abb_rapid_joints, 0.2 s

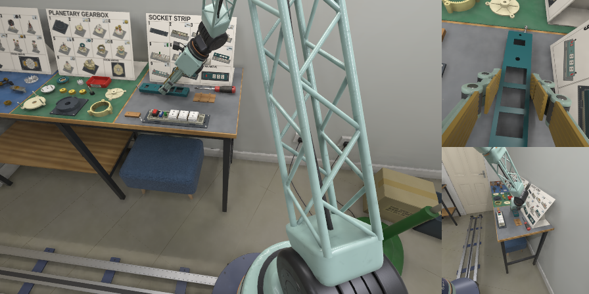R joints 3 42 102 -106 -40 -125, 921 163 40, 33 60 -73, 88 -48 0, 53. Torso joints 18. Base. Camera 53 186 590, 60 -20 -77, -32 -95 0
MoveAbsJ [2.9,42.3,102.2,-106.4,-39.7,-125.4], vmax, fine, tool0;
g_MoveTo 52.8;
Set_torso [17.7];
Set_base [0.0,0.0,0.0];

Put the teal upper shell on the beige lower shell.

MoveAbsJ [3.4,39.0,106.5,-105.9,-40.0,-127.1], vmax, fine, tool0;
g_MoveTo 43.6;
Set_base [0.1,0.1,0.0];
